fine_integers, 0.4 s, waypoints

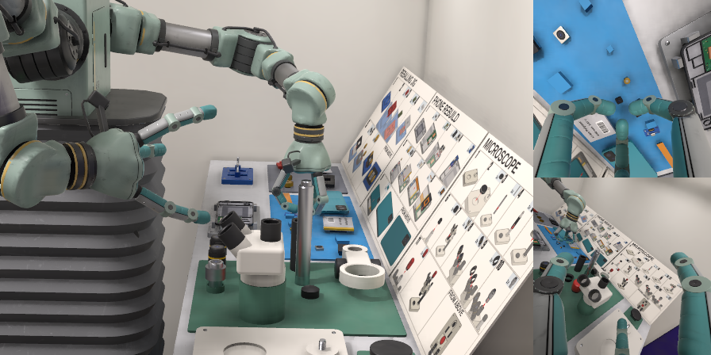R 284 -423 1029, 82 57 -7, 57 -82 3, 142, tips 0 -82 147, 71 41 147, -71 41 147. L 490 100 799, -2 0 -100, -100 -2 2, 21, tips 0 19 133, 16 -9 132, -16 -9 132. Base. Camera 348 -1605 1313, 4 97 -25, 100 -3 3
28443,-42344,102854,-19498,-6383,-18328,14210,0,-8181,14668,7074,4072,14674,-7074,4072,14674,48997,10016,79942,22318,-21959,-180,2136,0,1876,13260,1619,-927,13233,-1613,-931,13233,0,0,0

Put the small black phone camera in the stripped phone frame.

28423,-42319,102865,-19510,-6403,-18325,14210,0,-8180,14669,7073,4070,14675,-7073,4070,14675,49571,10021,76607,21687,-22737,17,2173,0,1868,13257,1654,-952,13201,-1647,-957,13201,3,1,-1
